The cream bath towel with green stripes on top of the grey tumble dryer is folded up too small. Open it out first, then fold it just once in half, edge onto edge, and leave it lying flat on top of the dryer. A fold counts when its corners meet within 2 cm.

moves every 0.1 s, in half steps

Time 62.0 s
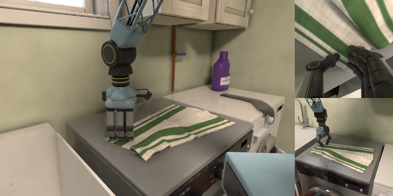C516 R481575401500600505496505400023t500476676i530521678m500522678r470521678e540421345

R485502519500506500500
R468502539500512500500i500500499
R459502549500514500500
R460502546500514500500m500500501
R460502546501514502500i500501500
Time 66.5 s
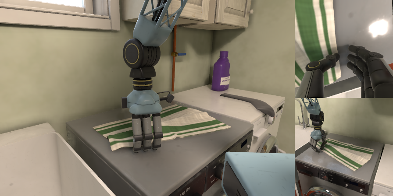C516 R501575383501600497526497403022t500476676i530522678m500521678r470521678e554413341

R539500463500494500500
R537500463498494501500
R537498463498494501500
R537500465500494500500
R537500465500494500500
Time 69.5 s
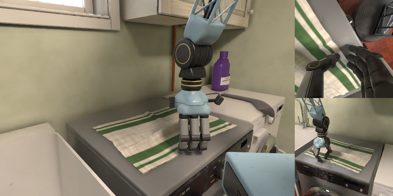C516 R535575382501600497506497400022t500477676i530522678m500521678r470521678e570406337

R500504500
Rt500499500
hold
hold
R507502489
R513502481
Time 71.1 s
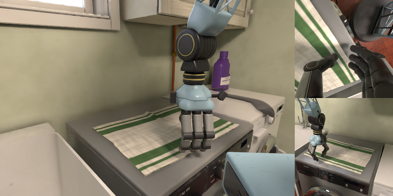C516 R533569375500600498510498401035t500470676i530528678m500528678r470528678e574403329

R417490469502484499500
R414492466502484499500e465504488
R412494467503484501500
R413496464503482503500
R419496469503484503500
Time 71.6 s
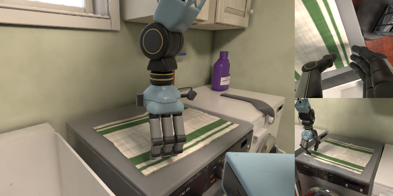C516 R509567366500600500526500403040t500467676i530531678m500530678r470531678e566404326

R431496473503488501500
R457496484503492501500
hold
hold
hold
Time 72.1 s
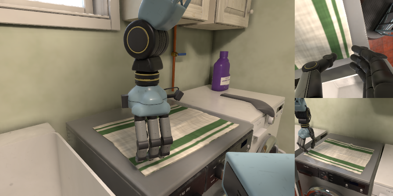C516 R502566363499600502531502405040t500467676i530531678m500530678r470531678e562405325

R494518502
R490534501
R492536500
R496528499
R500518500500500500500
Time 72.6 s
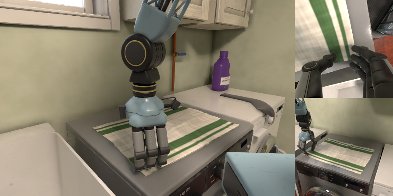C516 R500574363500600502530502405040t500467676i530531678m500530678r470531678e556408330

R500514500
R500508500
hold
hold
Rt500503500i500498500m500498500r500498500
Rt500506500i500495500m500495500r500495500
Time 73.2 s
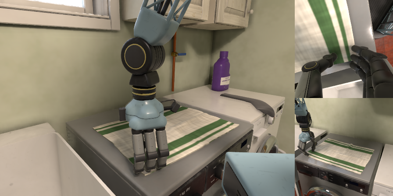C516 R500575363500600502530502405040t500467676i530530678m500530678r470530678e555409331

Ri500495500r500495500
Rt500506500i500495500m500495500r500495500
Rt500506500i500495500m500495500r500495500
Rt500506500i500495500m500495500r500495500
Rt500506500i500495500m500495500r500495500
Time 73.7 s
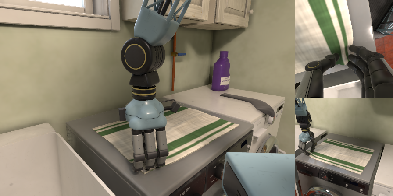C516 R500575363500600502530502405024t500476676i530523678m500522678r470523678e555409331

Rt500506500i500495500m500495500r500495500
Rt500506500i500495500m500495500r500495500
Rt500506500i500495500m500495500r500495500
Rt500506499i500495500m500495500r500494500
Rt500506499i500495500m500495500r500494500
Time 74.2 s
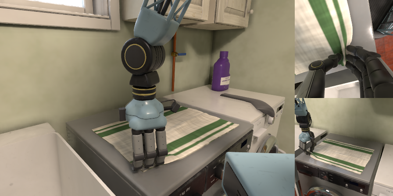C516 R500575363500600502530502405009t500483676i530516678m500515678r470515678e555409331

Rt500506500i500495500m500495500r500494500
Ri500495500m500495500r500494500
Rt500506500i500495500m500495500r500494500
Rt500501499i500495500m500499500r500494500
Ri500495500m500499499r500494500
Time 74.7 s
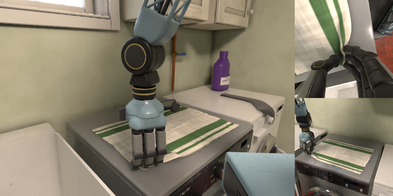C516 R500575363499600502530502405005t500486677i530509678m500513679r470507679e555408331

Ri500494500
Rt500506498i500499499m500497499r500499499
Rt500509497i500499498m500495498r500498498
Rt500513496i500498498m500493498r500497498
Rt500512495i500497498r500497498
Rm500492498
hold
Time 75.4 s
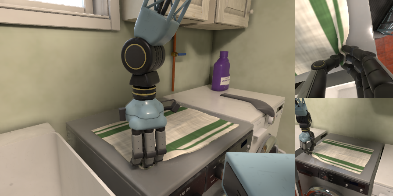C516 R500575363499600502530502405003t500488676i530504676m500514679r470500676e555409331

Ri500499500
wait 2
R499486503
R496466508497500499500
R490442516496498499500e528484481
R484422524496498499500
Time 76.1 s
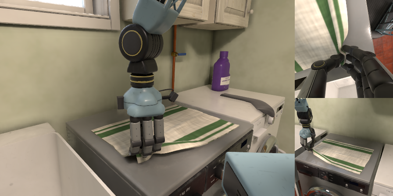C516 R499566365500600500531500405003t500489676i530504676m500515679r470500676e559406328

R477404532495498497500
R471396542492496496500
R457412564488496495500
R445440580486494496500
R440486588486494496500
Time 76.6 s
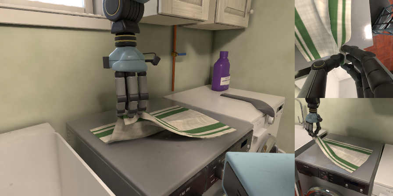C516 R487544381503600491535490407003t500489676i530504676m500515679r470500676e562406330

R443524585488494495500
R450556574490494495500e428562585
R457572564491494497500e434564577
R466572551493496498500
R471566547496498499500
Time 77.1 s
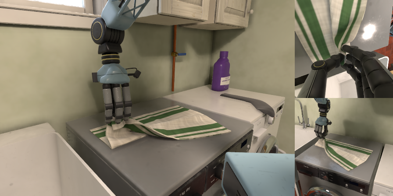C516 R475559398508598482539480410003t500489675i530503676m500515680r470500676e545422352

R471554542
R473544540500498500500
R476532537
R477522532
R486512521
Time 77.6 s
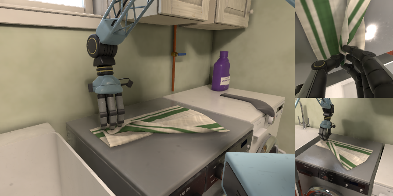C516 R468569408509598481539479411003t500489675i530503676m500515680r470500676e537434363

hold
hold
hold
hold
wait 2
Rt500505497i500502500m500493497r500503501
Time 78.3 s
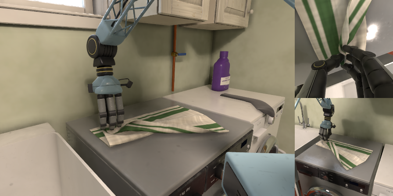C516 R468569408509598481539479410003t500489675i530503676m500515680r470500676e537434363

Rt500493499i500513501m500503498r500515502
Rt500481500i500520501m500512498r500526502
Rt500479501i500516501m500515499r500520501
Rt500483501i500517501r500517500
Rr500510500
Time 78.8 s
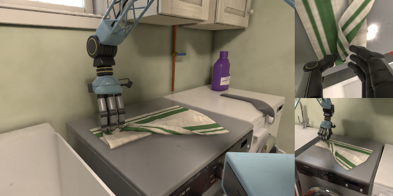C516 R468569408509598481539480410037t500469676i530526678m500530678r470526678e537434363

Rt500496500
Rt500499500
hold
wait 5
R494496506
R484494516503500501500
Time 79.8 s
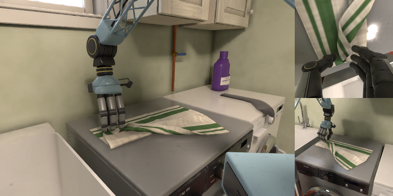C516 R468569409509598481539480410041t500467676i530531678m500531678r470531678e536435364

R482484516508500504500
R488470510513500507500
R496458501517500507500e512460458
R501462497517500507500e513458454
R501474497512500505500e513472467
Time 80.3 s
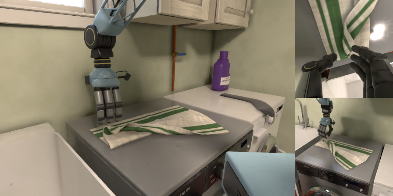C516 R465561411503600493540492409041t500467676i530531678m500531678r470531678e538428357

hold
hold
R500500500500500500500
hold
R521496500503512501500
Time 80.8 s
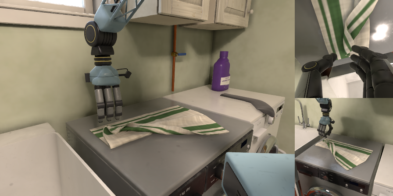C516 R465560411502600495540494409041t500467676i530531678m500531678r470531678e539427355

R551492501506532500500
R582488502506550500500
R599490502507562502500
R608494504506568500500
R610494503502568499500e535466464
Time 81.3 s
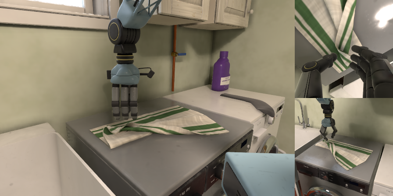C516 R486558412500600500494500400041t500467676i530531678m500531678r470531678e549417347

R608498504500568500500
R606500505501568497500
R608498504501568497500
R606498505499568498500
R609500506499568498500
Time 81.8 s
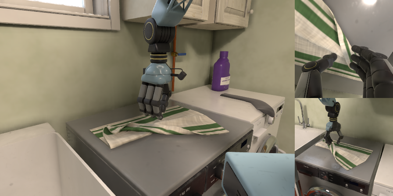C516 R515558414500600501435501424041t500467676i530531678m500531678r470531678e559410340

R609500506499568498500e524486482
R608498504499568498500e522488483
R607498502499568498500e521488487
R606502505499568498500
R606502505501568497500
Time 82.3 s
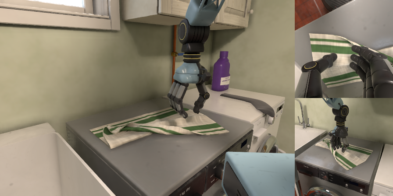C516 R545558416500600500402500479041t500467676i530531678m500531678r470531678e566407337

R608512504501568497500
R608522504499568498500
R600532506499562498500
R587536504499554498500e495514531
R559526500499536498500
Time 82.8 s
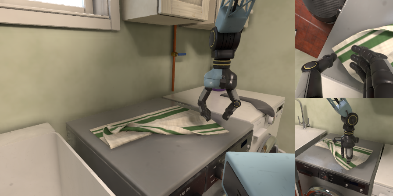C516 R572564417501600499408501538041t500467676i530531678m500531678r470531678e569408342

R525510500
R504502501
hold
R498500501500500500500
hold
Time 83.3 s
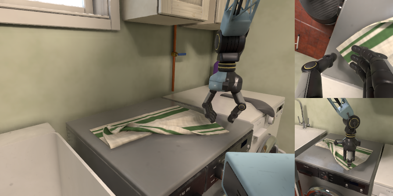C516 R575566417501600499410502544041t500467676i530531678m500531678r470531678e568409343

R497502499500502500500
R487518500500508500500
R479532498500514500500
R483536499500512500500
R491530499
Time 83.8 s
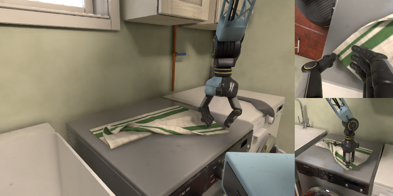C516 R572571417502600499414502551041t500467676i530531678m500531678r470531678e565411347

R497522499500502500500
R499514498
R500508500
R500502500
hold
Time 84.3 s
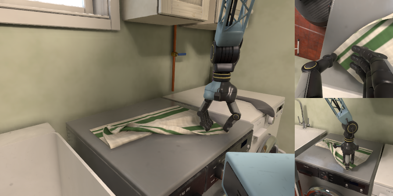C516 R571575417501600499414502552040t500467676i530530678m500531678r470531678e564413349

hold
Rt500502500i500498500m500498500r500499500
Rt500505500i500495500m500496500r500496500
Rm500496500
Rt500505500i500495500m500496500r500496500
Rt500505500i500495500m500496500r500496500
Rt500505500i500495500m500496500r500496500
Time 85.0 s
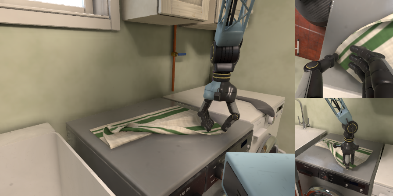C516 R571575417501600499414502552030t500473676i530525678m500526678r470526678e564413349

Rt500505500i500495500m500496500r500496500
Rt500505500i500495500m500496500r500496500
Rt500505500i500495500m500496500r500496500
Rt500505500i500495500m500496500r500496500
Rt500505500i500495500m500496500r500496500
